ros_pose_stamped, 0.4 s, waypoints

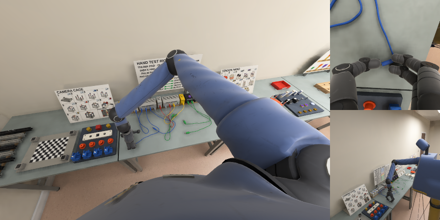R 519 168 14, 0 0 -100, -100 -1 0, 22, tips 0 -22 158, 15 25 164, -15 20 160. Base. Head -12 52. Camera 132 -17 876, 60 -13 -79, -21 -98 0
pose: {position: {x: 0.5195, y: 0.1677, z: 0.0139}, orientation: {x: 0.711, y: -0.704, z: -0.001, w: 0.001}}
gripper: {position: 0.0217}
thumb: {thumb_x: 0.0000, thumb_y: -0.0218, thumb_z: 0.1585}
index: {index_x: 0.0152, index_y: 0.0246, index_z: 0.1636}
middle: {middle_x: -0.0152, middle_y: 0.0203, middle_z: 0.1599}
base: {forward: 0.0000, left: 0.0000, turn_left: 0.000}
head: {pan: -0.208, tilt: 0.907}

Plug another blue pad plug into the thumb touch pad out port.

pose: {position: {x: 0.5178, y: 0.1675, z: 0.0201}, orientation: {x: 0.672, y: -0.741, z: -0.002, w: 0.000}}
gripper: {position: 0.0192}
thumb: {thumb_x: 0.0000, thumb_y: -0.0220, thumb_z: 0.1585}
index: {index_x: 0.0152, index_y: 0.0200, index_z: 0.1601}
middle: {middle_x: -0.0152, middle_y: 0.0207, middle_z: 0.1600}
